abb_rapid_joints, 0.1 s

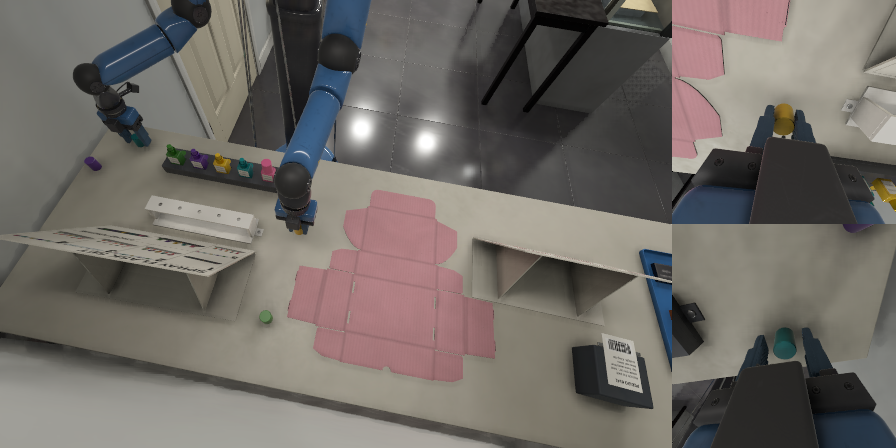R joints 39 -3 86 0 -83 -39, 332 -422 23, 0 0 -100, 0 -100 0, 50. L joints -7 20 63 0 -83 7, 546 160 63, 0 1 -100, 0 -100 -1, 28. Torso joints 845. Base. Camera 892 282 827, -44 -3 -90, -18 98 6
T_ROB_R: MoveAbsJ [39.4,-3.3,85.7,0.1,-82.7,-39.4], vmax, fine, tool0;
T_ROB_R: g_MoveTo 50.2;
T_ROB_L: MoveAbsJ [-6.9,20.1,63.1,-0.3,-83.3,7.0], vmax, fine, tool0;
T_ROB_L: g_MoveTo 28.1;
Set_torso [845.0];
Set_base [0.0,0.0,0.0];

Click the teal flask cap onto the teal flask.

T_ROB_R: g_MoveTo 19.2;
T_ROB_L: g_MoveTo 19.2;
Set_base [0.0,0.1,0.0];
